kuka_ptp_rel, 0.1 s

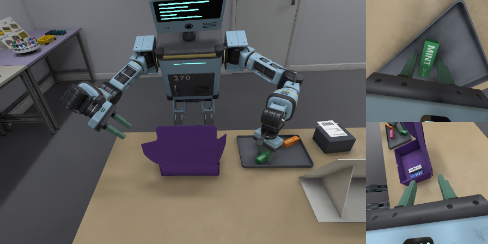R joints 101 26 -24 56 85 -105 -55, 654 -237 250, 9 73 -68, 99 -16 -5, 49. L joints 100 47 -76 83 78 -90 -18, 574 327 25, 0 0 -100, -79 -61 0, 44. Torso joints 395. Base. Camera 1321 47 782, -80 -8 -60, -5 100 -6

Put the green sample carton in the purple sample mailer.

L: GRIP(20.1)
